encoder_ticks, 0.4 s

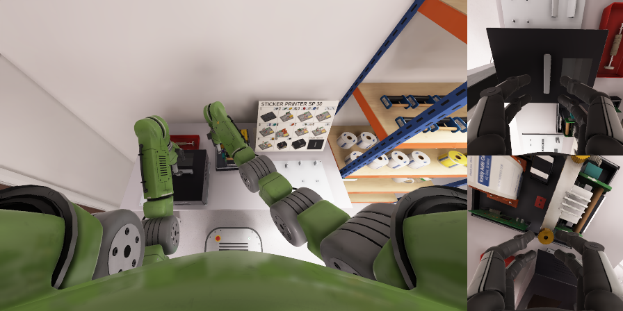R joints -30 32 21 42 140 118 -36, 564 77 114, 0 0 -100, -90 -43 0, 32, tips 18 -24 147, 18 24 147, -18 23 147, -18 -24 146. L joints 10 -38 82 71 116 152 -73, 409 253 197, 0 0 -100, 100 0 0, 46, tips 18 31 147, 18 -31 147, -18 -31 146, -18 31 147. Torso joints 847. Base. Head 0 60. Camera 100 2 827, 50 0 -87, 0 -100 0
1711,2416,2291,2529,3643,3391,1642,32,18,-24,147,18,24,147,-18,23,147,-18,-24,146,2157,1611,2980,2858,3370,3781,1216,46,18,31,147,18,-31,147,-18,-31,146,-18,31,147,847,0,0,2048,2049,2731

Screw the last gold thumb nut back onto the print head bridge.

1711,2385,2329,2526,3637,3400,1431,32,18,-24,147,18,24,147,-18,23,147,-18,-23,147,2157,1611,2980,2858,3370,3781,1216,46,18,30,147,18,-31,146,-18,-32,146,-18,32,147,848,0,0,2048,2049,2731
